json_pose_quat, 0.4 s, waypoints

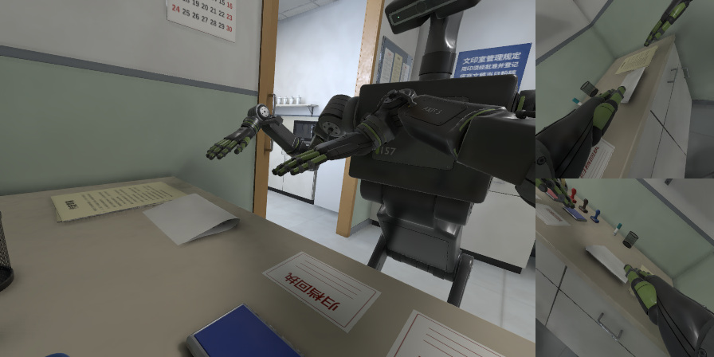R 224 -465 909, 17 8 -98, 97 19 18, 30, tips 56 104 75, 26 143 98, 4 153 102, -18 145 98, -40 123 85. L 256 -123 919, 9 -15 -98, -71 68 -17, 30, tips 56 -104 75, 27 -144 97, 4 -153 102, -18 -145 97, -40 -124 84. Camera 700 153 1055, -69 -69 -23, -71 70 6
{"right": {"position": [0.224, -0.465, 0.909], "rotation": [0.040, 0.633, 0.769, 0.084], "gripper": 0.030, "thumb": [0.056, 0.104, 0.075], "index": [0.026, 0.143, 0.098], "middle": [0.004, 0.153, 0.102], "ring": [-0.018, 0.145, 0.098], "little": [-0.040, 0.123, 0.085]}, "left": {"position": [0.256, -0.123, 0.919], "rotation": [0.012, -0.389, 0.917, -0.089], "gripper": 0.030, "thumb": [0.056, -0.104, 0.075], "index": [0.027, -0.144, 0.097], "middle": [0.004, -0.153, 0.102], "ring": [-0.018, -0.145, 0.097], "little": [-0.040, -0.124, 0.084]}}

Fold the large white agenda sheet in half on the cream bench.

{"right": {"position": [0.222, -0.468, 0.910], "rotation": [0.038, 0.633, 0.769, 0.081], "index": [0.026, 0.144, 0.097], "middle": [0.004, 0.153, 0.103], "ring": [-0.018, 0.144, 0.098], "little": [-0.040, 0.122, 0.086]}, "left": {"position": [0.255, -0.120, 0.920], "rotation": [0.013, -0.389, 0.917, -0.085], "index": [0.027, -0.143, 0.097], "little": [-0.040, -0.125, 0.084]}}
